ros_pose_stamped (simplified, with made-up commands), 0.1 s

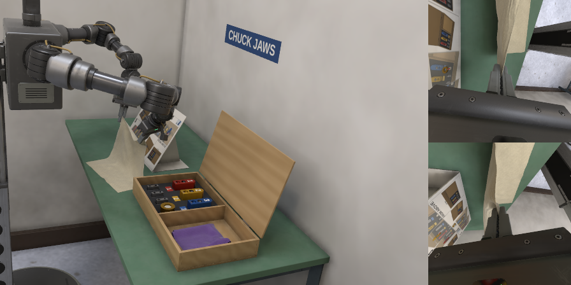R 457 -110 200, -26 51 -82, -89 -46 -1, 2. L 444 182 190, -25 -22 -94, -97 1 25, 2. Base. Camera -77 -1770 880, 44 83 -35, 90 -43 12
right_pose: {position: {x: 0.4569, y: -0.1095, z: 0.2005}, orientation: {x: -0.816, y: 0.493, z: 0.258, w: 0.159}}
right_gripper: {position: 0.0018}
left_pose: {position: {x: 0.4440, y: 0.1824, z: 0.1897}, orientation: {x: 0.705, y: -0.689, z: -0.009, w: 0.168}}
left_gripper: {position: 0.0018}
base: {forward: 0.0000, left: 0.0000, turn_left: 0.000}

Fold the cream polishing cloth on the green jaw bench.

right_pose: {position: {x: 0.4332, y: -0.1078, z: 0.2161}, orientation: {x: -0.816, y: 0.483, z: 0.275, w: 0.160}}
right_gripper: {position: 0.0002}
left_pose: {position: {x: 0.4185, y: 0.1841, z: 0.2105}, orientation: {x: 0.705, y: -0.686, z: -0.022, w: 0.180}}
left_gripper: {position: 0.0003}
